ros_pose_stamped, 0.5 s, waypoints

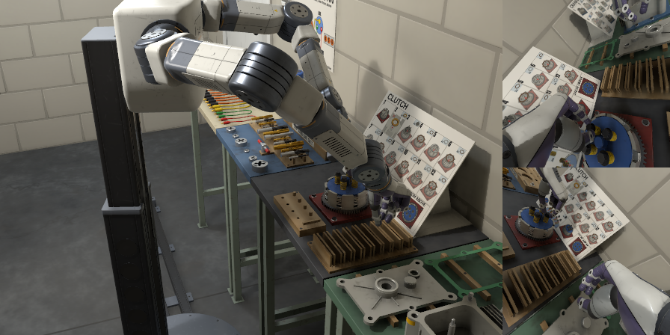R 567 -297 1021, 0 0 -100, 72 70 0, 10, tips 15 34 124, 23 59 125, 6 59 126, -10 40 66, -21 39 59. L 553 6 980, 0 2 -100, -88 47 1, 3, tips 15 -34 124, 16 -59 126, 7 -44 66, -10 -40 58, -21 -40 53. Base. Camera 291 -1412 1746, -2 89 -46, 100 1 -2
right_pose: {position: {x: 0.5666, y: -0.2969, z: 1.0213}, orientation: {x: -0.388, y: -0.922, z: 0.000, w: 0.001}}
right_gripper: {position: 0.0100}
right_thumb: {thumb_x: 0.0153, thumb_y: 0.0342, thumb_z: 0.1244}
right_index: {index_x: 0.0232, index_y: 0.0592, index_z: 0.1250}
right_middle: {middle_x: 0.0060, middle_y: 0.0593, middle_z: 0.1256}
right_ring: {ring_x: -0.0101, ring_y: 0.0400, ring_z: 0.0660}
right_little: {little_x: -0.0214, little_y: 0.0392, little_z: 0.0593}
left_pose: {position: {x: 0.5526, y: 0.0056, z: 0.9804}, orientation: {x: -0.513, y: 0.858, z: 0.008, w: 0.007}}
left_gripper: {position: 0.0029}
left_thumb: {thumb_x: 0.0147, thumb_y: -0.0337, thumb_z: 0.1239}
left_index: {index_x: 0.0158, index_y: -0.0594, index_z: 0.1263}
left_middle: {middle_x: 0.0067, middle_y: -0.0437, middle_z: 0.0660}
left_ring: {ring_x: -0.0098, ring_y: -0.0399, ring_z: 0.0582}
left_little: {little_x: -0.0214, little_y: -0.0399, little_z: 0.0527}
base: {forward: 0.0000, left: 0.0000, turn_left: 0.000}

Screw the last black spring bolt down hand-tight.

right_pose: {position: {x: 0.5664, y: -0.2966, z: 1.0216}, orientation: {x: -0.388, y: -0.922, z: 0.000, w: 0.000}}
right_thumb: {thumb_x: 0.0161, thumb_y: 0.0347, thumb_z: 0.1244}
right_ring: {ring_x: -0.0101, ring_y: 0.0400, ring_z: 0.0655}
right_little: {little_x: -0.0207, little_y: 0.0393, little_z: 0.0588}
left_pose: {position: {x: 0.5536, y: 0.0059, z: 0.9793}, orientation: {x: -0.783, y: 0.622, z: 0.004, w: 0.005}}
left_gripper: {position: 0.0115}
left_thumb: {thumb_x: 0.0147, thumb_y: -0.0281, thumb_z: 0.1239}
left_index: {index_x: 0.0153, index_y: -0.0663, index_z: 0.1253}
left_middle: {middle_x: 0.0063, middle_y: -0.0443, middle_z: 0.0713}
left_ring: {ring_x: -0.0097, ring_y: -0.0401, ring_z: 0.0632}
left_little: {little_x: -0.0206, little_y: -0.0385, little_z: 0.0575}
